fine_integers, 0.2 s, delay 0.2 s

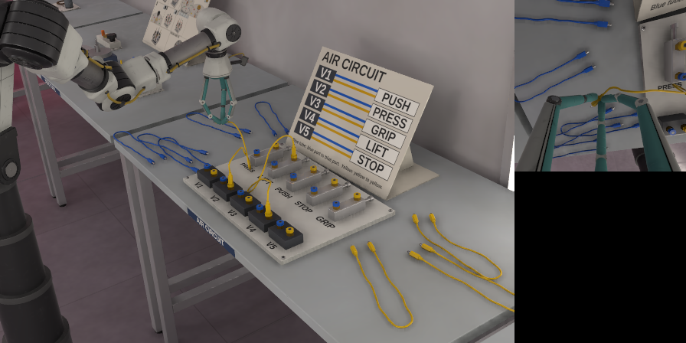R 674 -207 78, 2 4 -100, -96 -26 -3, 5, tips 0 -12 199, 5 5 197, -4 5 197. Base. Camera -916 -1140 902, 78 41 -48, 43 -90 -7
67421,-20690,7814,-24657,18812,83,460,0,-1200,19871,506,546,19708,-391,540,19717,0,0,0

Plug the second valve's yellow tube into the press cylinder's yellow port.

66757,-23468,13335,-26955,17584,-4533,3468,0,1700,18671,-2294,-1354,18108,2409,-1360,18117,-5,14,0
